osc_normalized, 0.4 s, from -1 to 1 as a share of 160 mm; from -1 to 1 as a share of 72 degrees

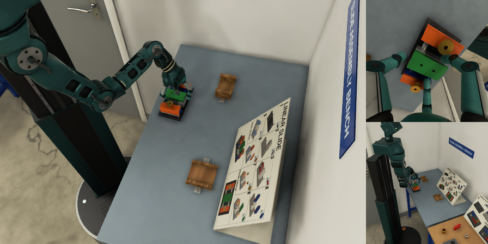R 33 419 65, 0 -1 -100, -77 -63 1, 79, tips 0 -58 152, 37 21 153, -37 21 153. Base. Camera 791 78 1128, -49 23 -84, 51 86 -6

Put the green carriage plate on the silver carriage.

[0.000, 0.001, 0.040, 0.000, 0.000, 0.000, -0.01, 0.000, 0.009, 0.003, 0.032, 0.018, 0.000, -0.032, 0.018, 0.000, 0.000, 0.000, 0.000]
